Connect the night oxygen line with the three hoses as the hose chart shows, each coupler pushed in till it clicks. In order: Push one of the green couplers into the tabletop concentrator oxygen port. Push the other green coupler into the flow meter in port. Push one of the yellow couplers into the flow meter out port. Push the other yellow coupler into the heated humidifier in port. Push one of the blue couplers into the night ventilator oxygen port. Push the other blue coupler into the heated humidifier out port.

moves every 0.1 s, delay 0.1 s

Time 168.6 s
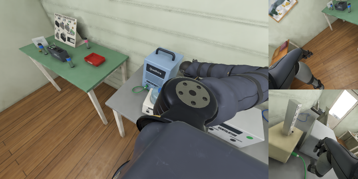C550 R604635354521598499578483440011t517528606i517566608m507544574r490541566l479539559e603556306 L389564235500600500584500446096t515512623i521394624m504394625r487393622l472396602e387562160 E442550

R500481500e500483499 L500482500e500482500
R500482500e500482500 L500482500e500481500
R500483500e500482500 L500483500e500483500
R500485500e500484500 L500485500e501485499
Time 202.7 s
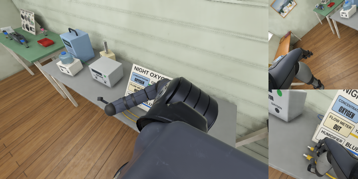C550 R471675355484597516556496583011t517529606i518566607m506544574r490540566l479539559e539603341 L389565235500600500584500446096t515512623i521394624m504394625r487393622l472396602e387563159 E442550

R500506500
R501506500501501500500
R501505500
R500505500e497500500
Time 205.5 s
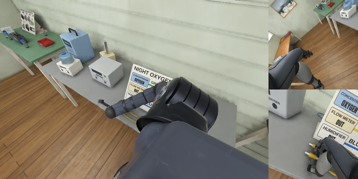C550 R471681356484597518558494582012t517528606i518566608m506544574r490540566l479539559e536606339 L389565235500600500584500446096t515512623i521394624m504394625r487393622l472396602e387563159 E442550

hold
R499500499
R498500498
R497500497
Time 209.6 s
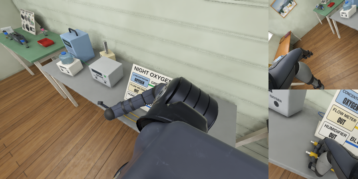C550 R469684354484597518558494582002t518535605i518558607m506544566r490540559l479540554e535608338 L389565235500600500584500446096t515512623i521394624m504394625r487393622l472396602e387563159 E442550

hold
Rm500501498r499501498
hold
Rr499501499l500501499
hold
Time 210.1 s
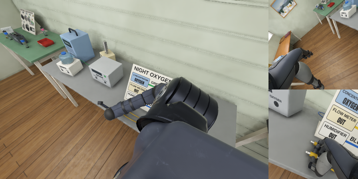C550 R469683354484597518558494582002t518534605i519558608m506545563r490542556l478541551e535608338 L389565235500600500584500446096t515512623i521394624m504394625r487393622l472396602e387563159 E442550

hold
R500496500
R500492500
R499488501499501500500t500507497i501492495r500501500
R498484501498501501500
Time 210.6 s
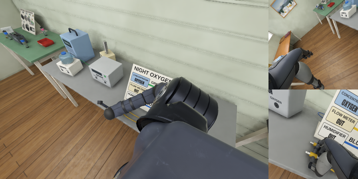C550 R469682354484597518557495582002t518534606i519558608m506545563r490542556l478541551e535607338 L389565235500600500584500446096t515512623i521394624m504394625r487393622l472396602e387563159 E442550

R498483501498500501500
R498483502498500501500t501507497
R497483502
R495484501498501501500
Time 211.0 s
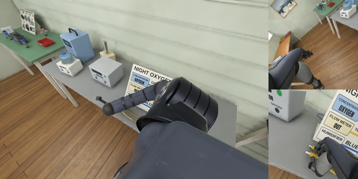C550 R468674355483597515558498581002t518534606i518558608m506545563r490543556l478541551e537605340 L389565235500600500584500446096t515512623i521394624m504394625r487393622l472396602e387563159 E442550

R495486501
R497490502499500500500
R498494501
hold
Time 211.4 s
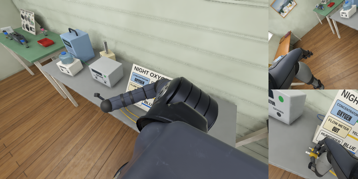C550 R467669355482597513559500581002t518534606i518558607m506545563r490543556l478541551e537603342 L389565235500600500584500446096t515512623i521394624m504394625r487393622l472396602e387563159 E442550

R500500500
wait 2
B504500500
B512500500
B520500500
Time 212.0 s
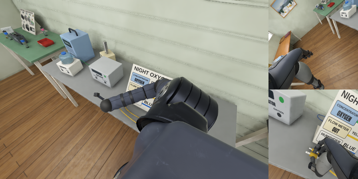C550 R466668355482597513559500581002t518534606i518558607m506545563r490543556l478541551e536603342 L389565235500600500584500446096t515512623i521394624m504394625r487393622l472396602e386563160 E442550

B528500500
B536500500
B544500500
B550500500
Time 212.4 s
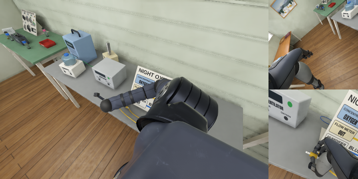C550 R466668355482597513559500581002t518534606i518558607m506545563r490543556l478541551e536603342 L389565235500600500584500446096t515512623i521394624m504394625r487393622l472396602e386563160 E442550

B555500500
B560500500
B564500500
B567500500
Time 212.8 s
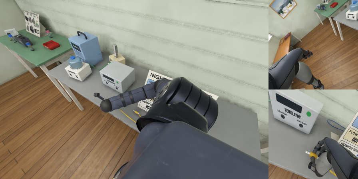C550 R466668355482597513559500581002t518534606i518558607m506545563r490543556l478541551e536603342 L389565235500600500584500446096t515512623i521394624m504394625r487393622l472396602e386563160 E442550

B569500500
B570500500
B570500500
B569500500
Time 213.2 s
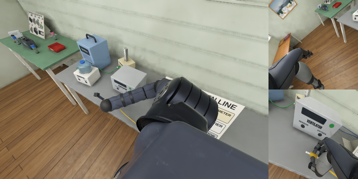C550 R467668355482598513559500581002t518534606i518558607m506545563r490543556l478541551e533603344 L389565235500600500584500446096t515512623i521394624m504394625r487393622l472396602e384563161 E442550

B567500500
B564500500
B560500500
B555500500
